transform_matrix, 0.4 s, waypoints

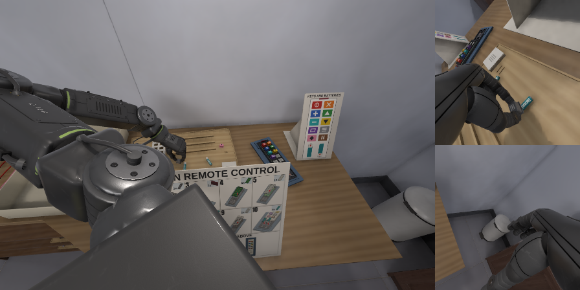R 505 -160 380, 0 0 -100, 100 0 0, 81, tips 13 -10 103, 18 89 104, 3 89 105, -11 90 102, -24 88 86. L 215 460 63, -3 0 -100, -72 70 2, 5, tips 13 -26 104, 14 -50 105, 5 -38 53, -8 -35 47, -18 -35 43. Base. Head 53 49. Camera 99 63 599, 39 52 -76, 80 -61 0
right matrix: 0.002 1.000 -0.001 0.505 1.000 -0.002 -0.001 -0.160 -0.001 -0.001 -1.000 0.380; gripper: 0.081; thumb: 0.013 -0.010 0.103; index: 0.018 0.089 0.104; middle: 0.003 0.089 0.105; ring: -0.011 0.090 0.102; little: -0.024 0.088 0.086
left matrix: -0.698 -0.715 -0.027 0.215 -0.716 0.698 0.003 0.460 0.016 0.022 -1.000 0.063; gripper: 0.005; thumb: 0.013 -0.026 0.104; index: 0.014 -0.050 0.105; middle: 0.005 -0.038 0.053; ring: -0.008 -0.035 0.047; little: -0.018 -0.035 0.043
base: 0.000 0.000 0.000
head: 0.920 0.861

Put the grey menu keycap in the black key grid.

right matrix: 0.001 1.000 -0.002 0.505 1.000 -0.001 0.000 -0.160 0.000 -0.002 -1.000 0.380
left matrix: -0.653 -0.755 -0.056 0.336 -0.757 0.654 0.016 0.424 0.025 0.053 -0.998 0.064; gripper: 0.000; thumb: 0.014 -0.038 0.101; index: 0.015 -0.039 0.101; middle: 0.005 -0.037 0.054
